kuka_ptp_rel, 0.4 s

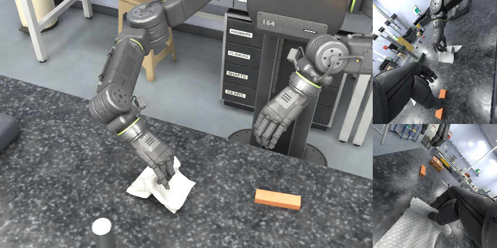R joints 80 27 -78 43 123 -69 -72, 662 -146 55, 5 18 -98, 21 96 18, 0, tips 12 31 104, 20 41 105, 4 42 105, -11 38 102, -23 73 92. L joints 98 38 -89 106 77 -63 36, 539 54 148, 0 0 -100, -81 59 0, 49, tips 13 -8 104, 18 -70 105, 3 -70 105, -10 -70 102, -23 -72 92. Torso joints 655. Camera 1239 143 836, -66 -27 -70, -38 93 0

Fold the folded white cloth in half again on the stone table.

R: PTP_REL {A1 -2.27, A2 -0.35, A3 5.78, A4 3.79, A5 4.78, A6 8.13, A7 2.42}
R: SET_middle({middle_x -0.4, middle_y -1.0, middle_z -0.1})
L: GRIP(49.4)
